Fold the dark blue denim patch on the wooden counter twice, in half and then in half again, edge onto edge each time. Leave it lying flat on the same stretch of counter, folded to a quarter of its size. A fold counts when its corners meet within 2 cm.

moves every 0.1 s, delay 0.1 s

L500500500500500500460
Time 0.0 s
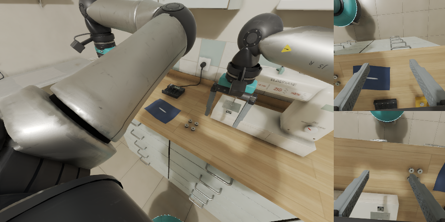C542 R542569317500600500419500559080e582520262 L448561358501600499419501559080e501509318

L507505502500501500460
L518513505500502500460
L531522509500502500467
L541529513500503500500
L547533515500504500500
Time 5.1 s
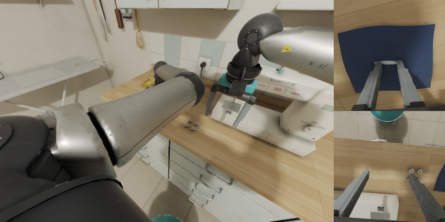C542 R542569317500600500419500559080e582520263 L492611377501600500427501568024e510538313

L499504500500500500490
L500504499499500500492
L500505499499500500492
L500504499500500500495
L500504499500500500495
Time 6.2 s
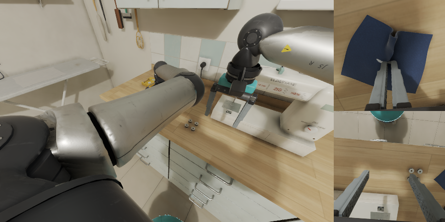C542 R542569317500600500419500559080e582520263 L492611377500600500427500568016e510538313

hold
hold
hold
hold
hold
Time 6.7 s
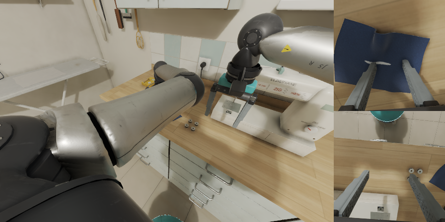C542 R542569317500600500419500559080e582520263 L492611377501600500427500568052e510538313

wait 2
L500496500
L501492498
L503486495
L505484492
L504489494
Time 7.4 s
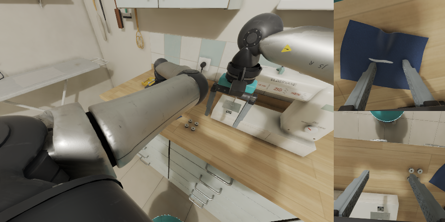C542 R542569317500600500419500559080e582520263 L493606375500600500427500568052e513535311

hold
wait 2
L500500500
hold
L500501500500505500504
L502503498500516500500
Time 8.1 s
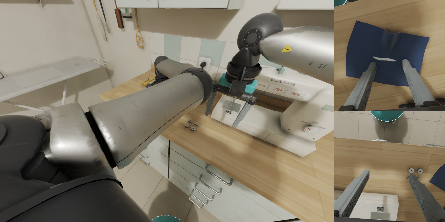C542 R542569317500600500419500559080e582520262 L494605374500600500427500569054e514535310

L503508497499521500500
L503515497499520500500
L502515499500514500500
L501508499
L501501500500502500500
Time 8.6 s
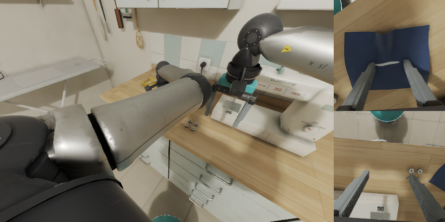C542 R542569317500600500419500559080e582520262 L495611373500600499451501587056e514538310

L500500500
hold
hold
L500502500
L500504500
L500504500
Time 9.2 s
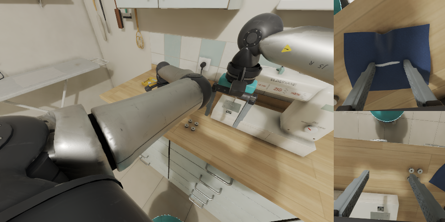C542 R542569317500600500419500559080e582520262 L495611373500600499452501588056e513538310

L500505500
hold
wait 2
L500504500500500500490
L500504500500500500490
L500504500500500500490
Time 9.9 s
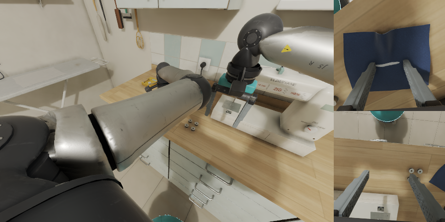C542 R542569317500600500419500559080e582520263 L495611374500600499452501588050e513538310

L500504500500500500490
hold
L500504499500500500497
hold
hold
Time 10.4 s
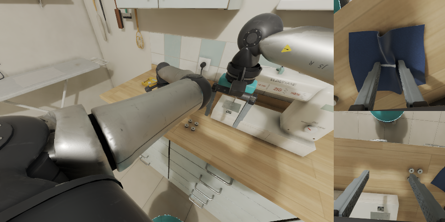C542 R542569317500600500419500559080e582520263 L495611374501600500452500588034e514538310

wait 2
L500504500499500500490
L500504500499500500490
L499504499500500500490
L500504499500500500490
L500504499499500500492
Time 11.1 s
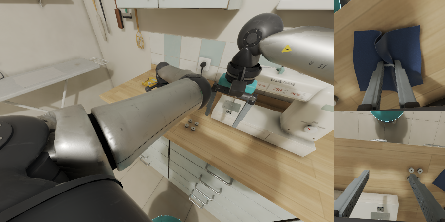C542 R542569317500600500419500559080e582520263 L495611374501600500452501588016e513538310

L500504499499500500492
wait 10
L500505499
hold
L500504499
hold
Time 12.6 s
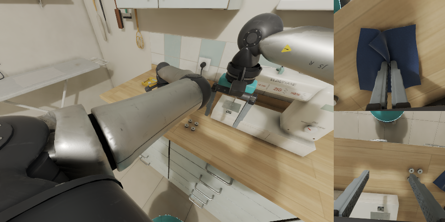C542 R542569317500600500419500559080e582520263 L495611374501600499452501588005e513538310

hold
hold
hold
hold
hold
hold
hold
L500505499
hold
L500504499
hold
hold
hold
hold
hold
hold
hold
L500505499
hold
L500504499
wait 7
L500505499
hold
L500504499
hold
hold
hold
hold
L500500500e500496500
L499500500e499487503
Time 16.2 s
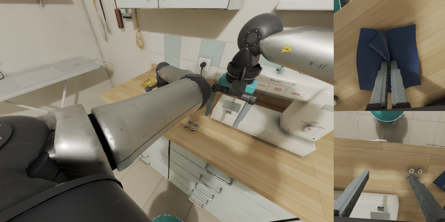C542 R542569317500600500419500559080e582520263 L495611374501600499452501588005e513538310

L499501501500499500495e497481506
L499501500e497478504
Le496480505
Re500500500 Le494481506
L499501500e493481505
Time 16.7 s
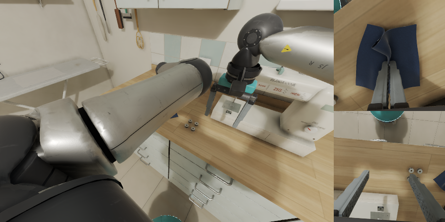C542 R542569317500600500419500559080e582520263 L495611374501600499451501587002e511527313

L499498499500501501500e494483505
L498491498500503501500e498484500
L498480497500505500500
L498467496500507500500
L496463494499511500500
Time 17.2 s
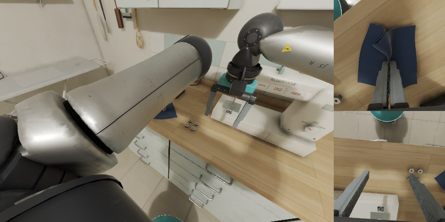C542 R542569317500600500419500559080e582520262 L495607373500600500455501589002e510519313

L493469492499517500500
L491479490500523500500
L489488487500528500500
L488494486500531500500
L487496485499533501500
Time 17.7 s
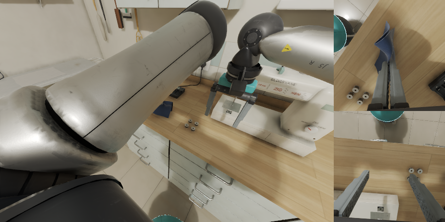C542 R542569317500600500419500559080e582520262 L491593368500600500488500599002e512508309

L486495486500533501500e497483495
L487495485500533500500
L488496486500530500500
L490497489499524500500
L494498494499516500500
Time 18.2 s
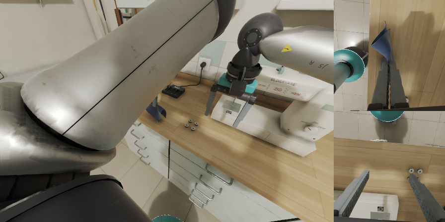C542 R542569317500600500419500559080e582520262 L483590360500600500550500587002e510499306

L497499497
L499500499500502500500
hold
hold
L500500500
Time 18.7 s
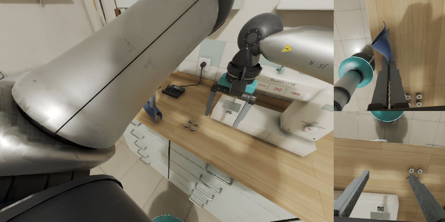C542 R542569317500600500419500559080e582520262 L482590359500600499558500581002e509498306

hold
hold
hold
hold
hold
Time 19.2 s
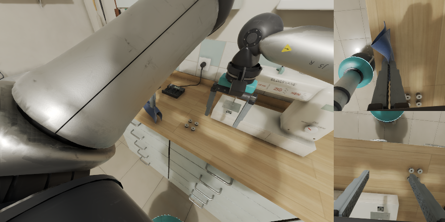C542 R542569317500600500419500559080e582520262 L482590359500600499558500581002e509498306

hold
L498499498500511500500
L496499495500523500500
L494498492500535500500
L493497490500543500500e490482497
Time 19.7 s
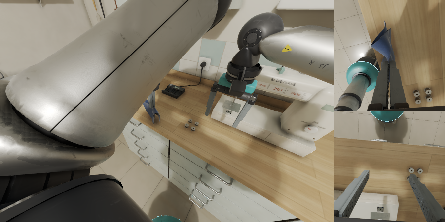C542 R542569317500600500419500559080e582520262 L481589357500600500580500560002e508495305

L492497489500547500500e486479497
L492498489500547500500e485481498
L492500489500547500500e484483499
L493500489500548501500e488486498
L492501489499548501500e490489498
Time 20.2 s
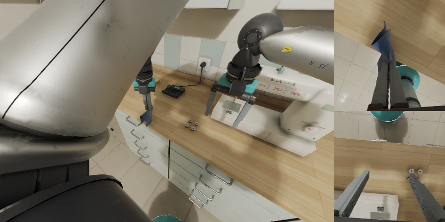C542 R542569317500600500419500559080e582520262 L477589351500600501597500477002e501485304

L492501489499548500500e494493498
L492501489499547500500e496495498
L492501489500547500500e494493498
L492502489499548500500e493493499
L492502489499548500500e488491500
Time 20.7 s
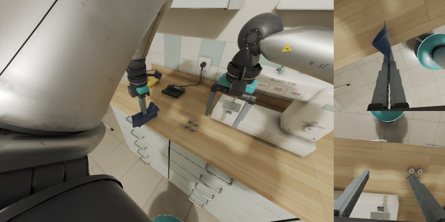C542 R542569317500600500419500559080e582520262 L473589346500600500552500415002e498482304

L492502489499548500500e481488501
L492503489499548500500
L492505489499548500500
L492508489500545500500
L493519490500531500500e480502511
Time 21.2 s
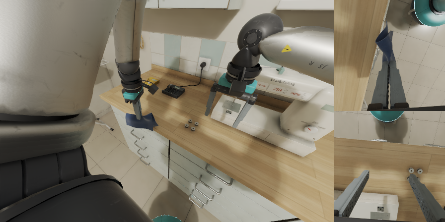C542 R542569317500600500419500559080e582520262 L468591340500600500467500406002e487476304

L495529493500514500500e497517518
L496531495500504501500e508522518
L497524497e509519514
L498513498e505511508
L499504500e501504502
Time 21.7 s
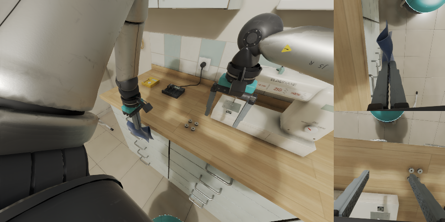C542 R542569317500600500419500559080e582520262 L466604337500600500448500414002e485484313

Le500501500
hold
hold
hold
hold
